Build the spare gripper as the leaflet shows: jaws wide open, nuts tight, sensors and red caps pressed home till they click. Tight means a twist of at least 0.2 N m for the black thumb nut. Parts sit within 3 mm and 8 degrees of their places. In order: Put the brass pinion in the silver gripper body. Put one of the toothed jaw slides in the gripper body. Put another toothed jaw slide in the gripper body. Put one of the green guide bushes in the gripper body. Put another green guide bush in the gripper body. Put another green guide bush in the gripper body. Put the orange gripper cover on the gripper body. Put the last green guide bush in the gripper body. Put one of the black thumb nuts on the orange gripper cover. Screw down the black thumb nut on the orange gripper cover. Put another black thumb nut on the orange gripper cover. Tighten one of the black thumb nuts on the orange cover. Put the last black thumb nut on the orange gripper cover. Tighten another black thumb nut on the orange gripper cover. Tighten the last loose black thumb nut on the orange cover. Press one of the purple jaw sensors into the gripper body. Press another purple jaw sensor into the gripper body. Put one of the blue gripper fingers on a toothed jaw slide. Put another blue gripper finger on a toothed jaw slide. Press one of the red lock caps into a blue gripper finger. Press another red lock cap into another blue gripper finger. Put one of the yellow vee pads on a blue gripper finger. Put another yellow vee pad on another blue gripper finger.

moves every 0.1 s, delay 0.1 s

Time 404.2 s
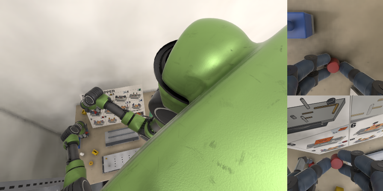C559 R419699337500600500600500500008t500487645i512512646m488511646e511655294 L395739313500600500487500599011t500514646i512484647m488487647e440647229 E445559

hold
Lm500510496
hold
Lt500489496
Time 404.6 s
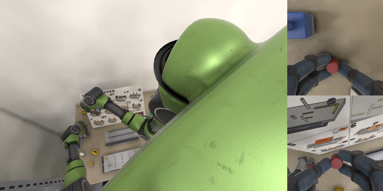C559 R419699337500600500600500500008t500487645i512512646m488511646e511655294 L395739313500600500487500599008t500512644i512485646m488488646e440647229 E445559

hold
hold
R519491503500498500500 L501486499
R538482507500497500500 L501471499500503500500
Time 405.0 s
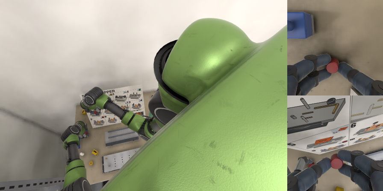C559 R420699337500600500600500500008t500487645i512512646m488511646e512655293 L395739313500600500487500599008t500512645i512485646m488488646e440648229 E445559

R554475511500496500500 L502451499500513500500
R560472511500495500500 L504438499500525500500
R562472511500494500500 L511432500500533500500
R561473512500494500500 L520434501500536499500
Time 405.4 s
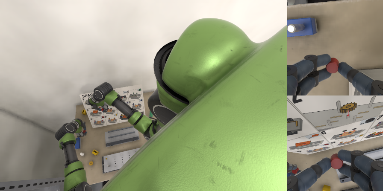C559 R437690340499600500600501506008t500487645i512512646m488511646e522656288 L395722313499600500505500600008t500512645i512485646m488488646e442650224 E445559

R555475511500495499500 L536444503500537499500
R547478509500496499500 L549455504500537499500
R531486505500497499500 L555468504499534499500
R516493502 L552477504499529499500
